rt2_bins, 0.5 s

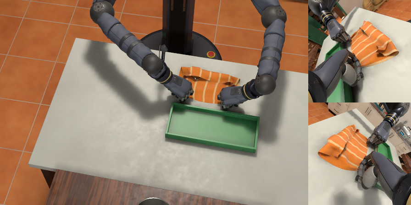R 606 63 -5, 1 4 -100, 13 99 4, 0, tips 17 37 105, 19 51 106, 7 45 63, -10 43 56, -22 41 51. L 625 245 -5, 0 -3 -100, 12 99 -3, 0, tips 17 -39 106, 19 -53 106, 6 -45 62, -10 -43 56, -22 -41 51. Base. Camera 1687 90 1616, -54 -7 -84, -11 99 -1

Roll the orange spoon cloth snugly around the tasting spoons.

0 108 128 164 123 75 129 255 128 128 128 128 128 128 128 128 128 128 128 128 128 128 128 104 130 173 127 77 129 255 128 128 128 128 128 128 128 128 128 128 128 128 128 128 128 128 128 128
